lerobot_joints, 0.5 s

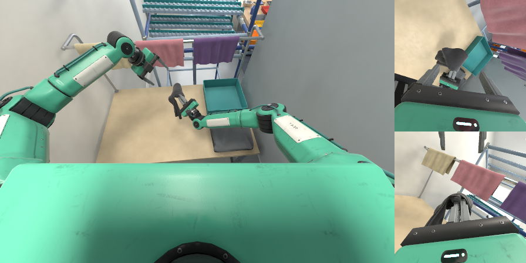R joints 58 9 -112 65 103 58 -71, 682 109 298, 75 61 25, 35 -69 64, 4. L joints 65 45 -64 94 76 -69 -97, 694 201 440, 32 -38 -87, 56 -66 49, 100. Torso joints 929. Base. Head 0 62. Camera 122 2 901, 47 0 -89, 0 -100 0
{"right_j1.pos": 57.5, "right_j2.pos": 8.7, "right_j3.pos": -112.0, "right_j4.pos": 65.0, "right_j5.pos": 103.3, "right_j6.pos": 58.0, "right_j7.pos": -71.1, "right_grip.pos": 4, "left_j1.pos": 65.1, "left_j2.pos": 44.5, "left_j3.pos": -63.7, "left_j4.pos": 93.7, "left_j5.pos": 76.1, "left_j6.pos": -69.4, "left_j7.pos": -96.6, "left_grip.pos": 91, "t1.pos": 929.4, "forward.pos": 0.0, "left.pos": 0.0, "turn_left.pos": 0.0, "pan.pos": 0.0, "tilt.pos": 62.0}

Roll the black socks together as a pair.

{"right_j1.pos": 57.7, "right_j2.pos": 7.0, "right_j3.pos": -113.0, "right_j4.pos": 62.7, "right_j5.pos": 103.2, "right_j6.pos": 60.9, "right_j7.pos": -88.0, "right_grip.pos": 0, "left_j1.pos": 65.2, "left_j2.pos": 44.5, "left_j3.pos": -63.7, "left_j4.pos": 93.7, "left_j5.pos": 76.2, "left_j6.pos": -69.5, "left_j7.pos": -96.6, "left_grip.pos": 91, "t1.pos": 928.6, "forward.pos": 0.1, "left.pos": 0.0, "turn_left.pos": 0.0, "pan.pos": -0.1, "tilt.pos": 62.0}
